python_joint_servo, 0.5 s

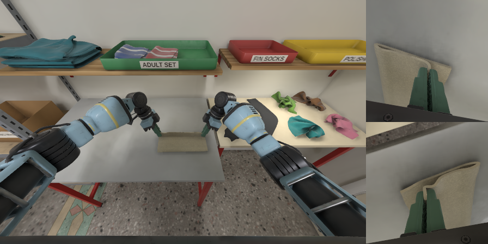R joints 83 10 -38 55 60 -99 -61, 605 -108 793, -17 37 -92, -98 -1 18, 3. L joints 96 22 -74 57 93 -82 -57, 605 126 795, -16 -38 -91, 98 1 -17, 3. Torso joints 394. Base. Head 0 46. Camera 199 0 1299, 70 0 -72, 0 -100 0
right.servo_j([1.452, 0.173, -0.660, 0.961, 1.051, -1.728, -1.064])
right.gripper.move(0.003)
left.servo_j([1.683, 0.381, -1.284, 1.001, 1.622, -1.431, -0.993])
left.gripper.move(0.003)
torso.move(0.394)
base.move(0.000, 0.000, 0.000)
head.move(0.002, 0.799)

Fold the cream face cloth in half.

right.servo_j([1.463, 0.163, -0.663, 0.923, 1.049, -1.718, -1.082])
right.gripper.move(0.000)
left.servo_j([1.682, 0.365, -1.284, 0.966, 1.621, -1.431, -1.013])
left.gripper.move(0.002)
head.move(0.002, 0.800)
